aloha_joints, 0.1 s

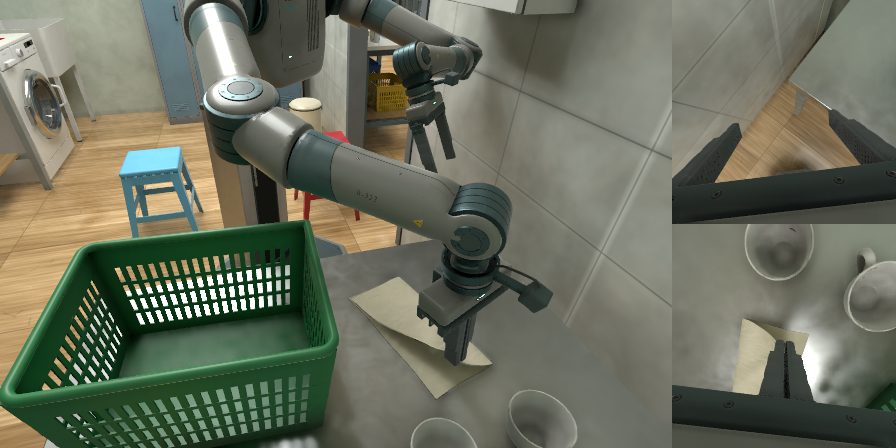R joints 70 45 -76 52 84 -78 30, 732 -496 80, 6 10 -99, -43 -90 -11, 3. L joints 67 15 -83 118 45 -104 95, 545 -16 152, 42 0 -91, 0 -100 0, 128. Torso joints 703. Camera 764 -921 589, -41 71 -57, 86 50 0
[1.168, 0.260, -1.449, 2.065, 0.784, -1.817, 1.652, 1.00, 1.227, 0.787, -1.318, 0.901, 1.471, -1.355, 0.525, 0.02, 0.703]

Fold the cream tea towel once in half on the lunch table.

[1.168, 0.261, -1.449, 2.065, 0.784, -1.816, 1.651, 1.00, 1.178, 0.799, -1.283, 0.856, 1.507, -1.304, 0.520, 0.00, 0.703]
